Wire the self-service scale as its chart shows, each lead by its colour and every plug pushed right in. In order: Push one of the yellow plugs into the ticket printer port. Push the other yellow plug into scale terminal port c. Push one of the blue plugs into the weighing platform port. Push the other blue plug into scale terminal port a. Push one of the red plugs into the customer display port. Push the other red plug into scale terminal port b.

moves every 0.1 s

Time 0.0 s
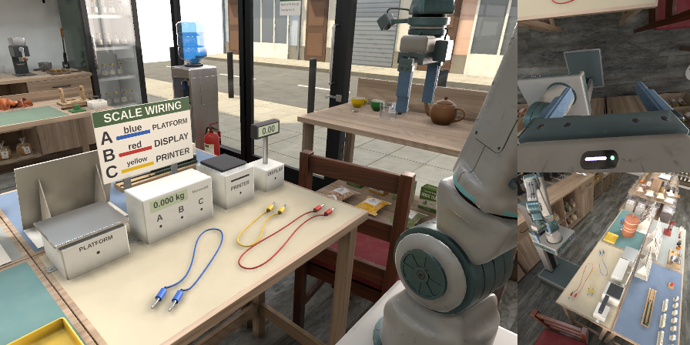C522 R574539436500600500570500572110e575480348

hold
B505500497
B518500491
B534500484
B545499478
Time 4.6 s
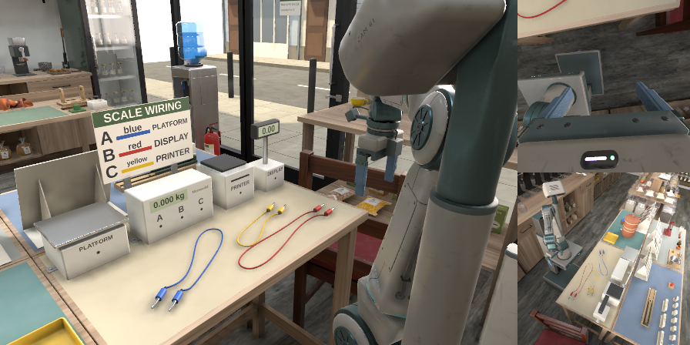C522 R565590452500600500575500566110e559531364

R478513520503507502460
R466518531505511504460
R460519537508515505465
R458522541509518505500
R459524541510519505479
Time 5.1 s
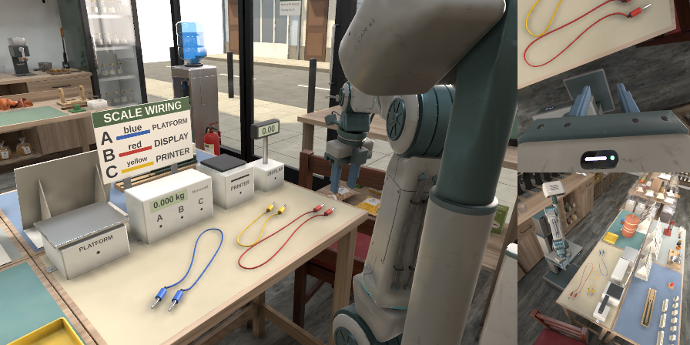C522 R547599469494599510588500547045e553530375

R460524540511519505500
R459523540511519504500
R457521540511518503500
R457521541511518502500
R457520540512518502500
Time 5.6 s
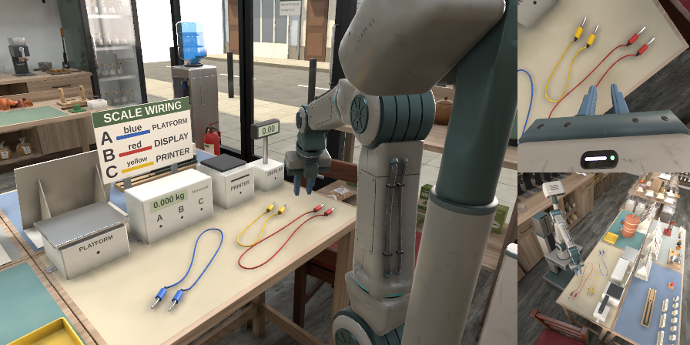C522 R525611490496595531599500515024e544530389

R457521540512518501500
R459522539511518500500
R464524537510517500500
R475523531508513500500
R485520523506508500500
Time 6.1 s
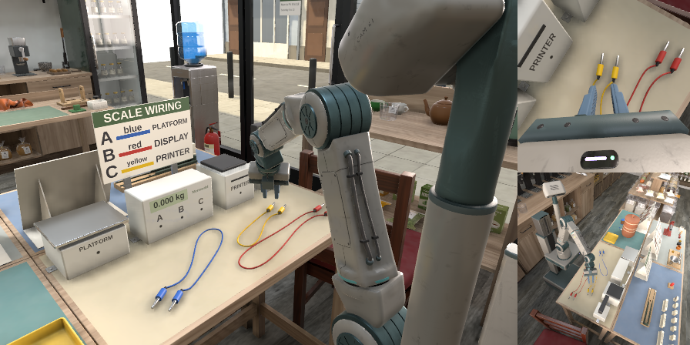C522 R505623509507588546599500484024e527536405

R494512513
hold
R501499500501500500500
R501500500
hold
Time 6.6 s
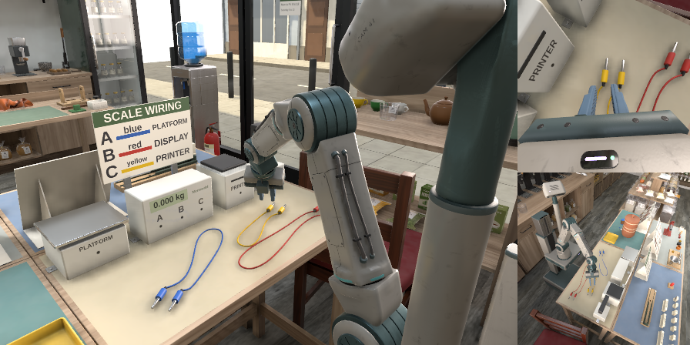C522 R504626512509587549598501481024e524538408

hold
hold
R501508505500506500500
R502517511500511499500
R502524515500513499500
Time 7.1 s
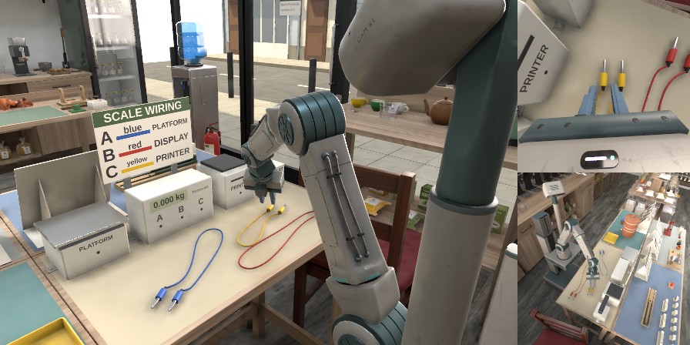C522 R504631515515587548596500471024e520540411

R503526514500513500500
R503524512500509500500
R503519509500503500500
R502509504
hold
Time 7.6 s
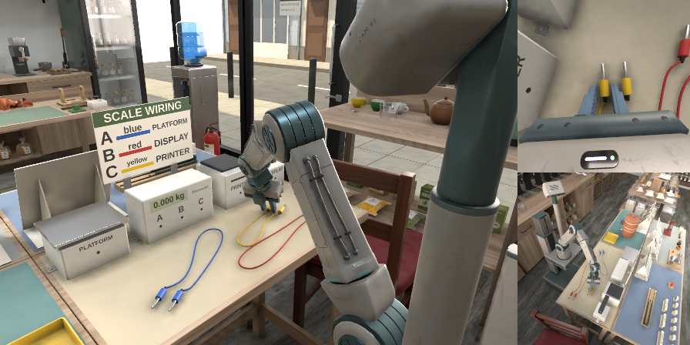C522 R505640519519587546592500461024e513546418

R501503501500500500476
hold
hold
hold
R501498500500499500500
R499488499500497500500
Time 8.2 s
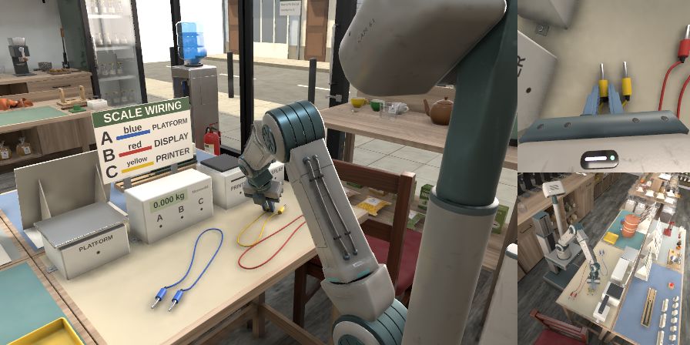C522 R505640520519587546592500462014e513546418

R497477497500493500500
R495473494500489500500
R495479495500490500500
hold
R498498500
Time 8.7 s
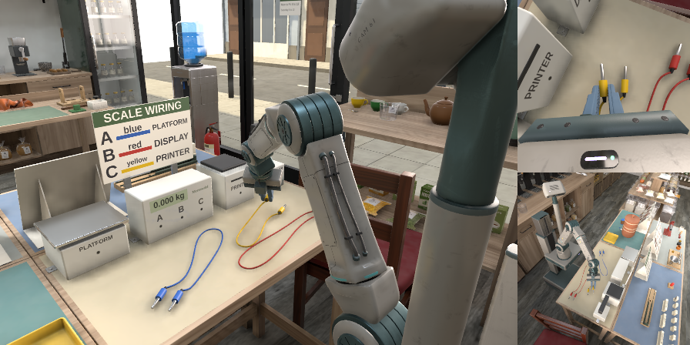C522 R504630518513587548597500474014e519541413

hold
hold
hold
R499499498500493500500
R497497497500486500500
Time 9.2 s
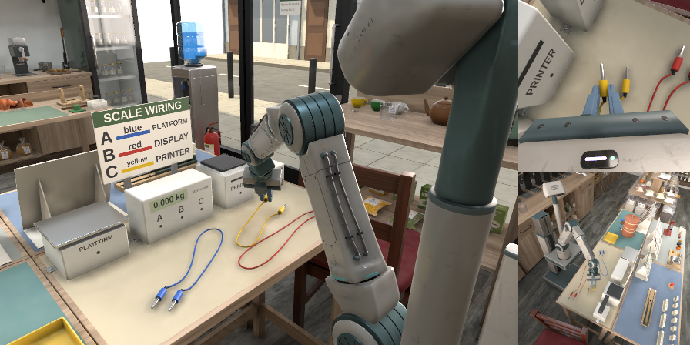C522 R503630518511587549598500478014e520541413

R496496497500481500500
R494498497500477500500
R493498498500476500500
R492499499500475501500
R491501501500475501500
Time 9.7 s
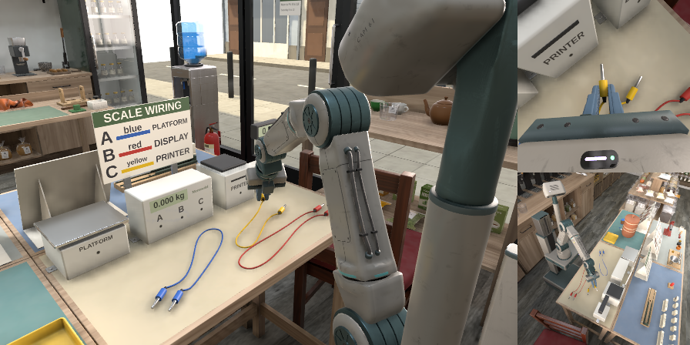C522 R499628516488587549597500524014e531538413

R492502503500475500500
R492503503500475500500
R492503503500475500500
R494503503500477500500
R495504503500480500500
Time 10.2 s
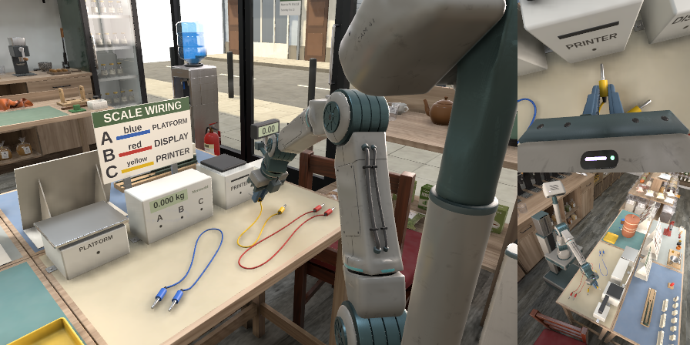C522 R495630518469587539578500563014e541540420

R495503504500486501500
R494503504500492501500
R495502503500496500500
hold
hold
hold
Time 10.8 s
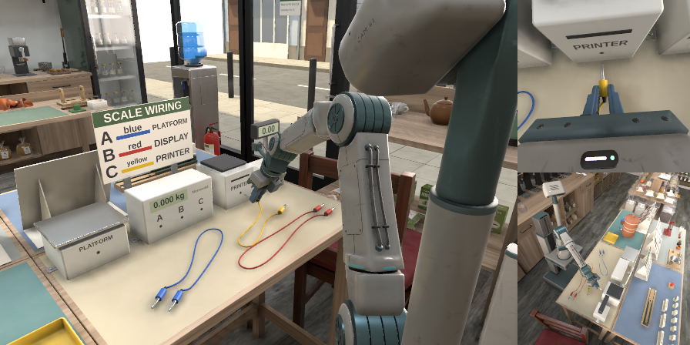C522 R493631520464587535570501571014e544542425

R499500503
R497500506500501500500
R495500508
R495500507
R494500506
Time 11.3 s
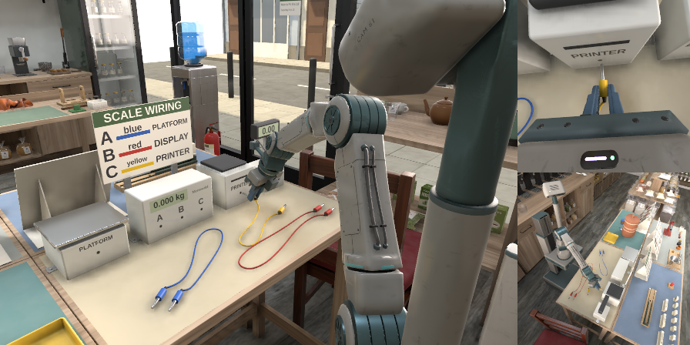C522 R491631523464587535571501571014e542544427

R494500506
R494500506
R493500507
R492500509
R492500510
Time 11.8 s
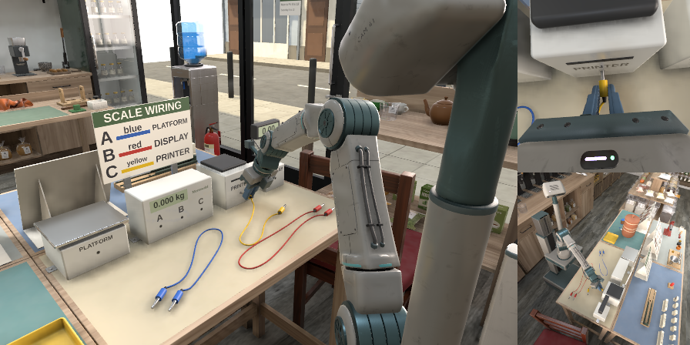C522 R487631526464587534570501571014e540546430

R492500510
R492501510
R492501510
R493501509
hold
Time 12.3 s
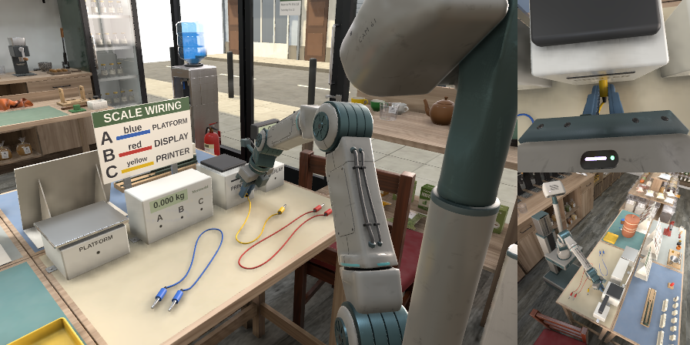C522 R485631529464587534570501571014e538548433

hold
R500501503
R503501500
hold
R503500499
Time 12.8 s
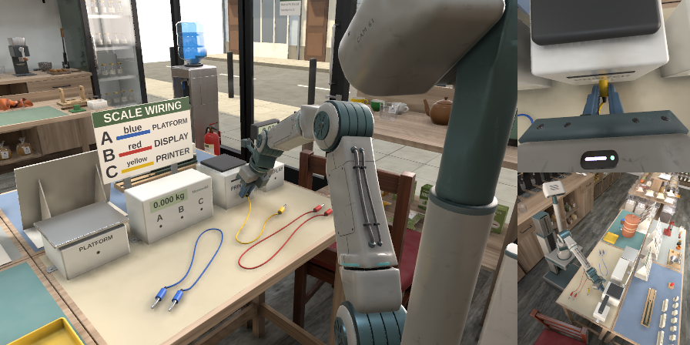C522 R485631528464586535570501571014e538548433

hold
hold
R503500500500500499515
R503500500500500499510
hold
R500500499
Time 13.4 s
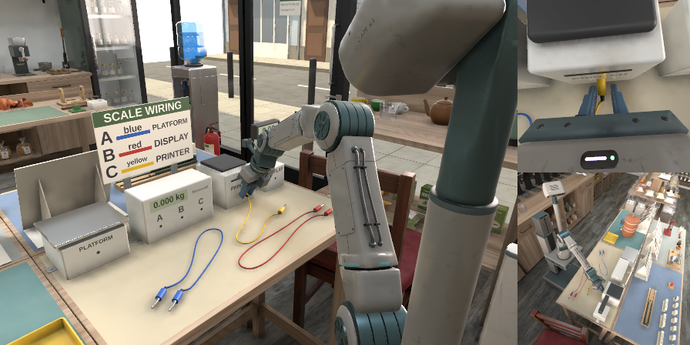C522 R486631529465587535570500571024e539548433

R503495496500502500500
R510486490500504500500
R515482486500509500500
R517485485500517500500
R516489485500523500500
